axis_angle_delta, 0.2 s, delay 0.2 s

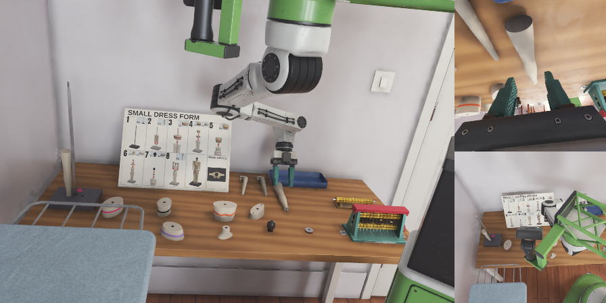R 450 -394 67, -32 41 -86, -79 -61 0, 48. Base. Camera -2 776 683, 48 -79 -38, -82 -56 10

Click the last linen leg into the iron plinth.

position: 0.0 0.1 -4.3; rotation: -0.42 -0.51 0.76 0.2
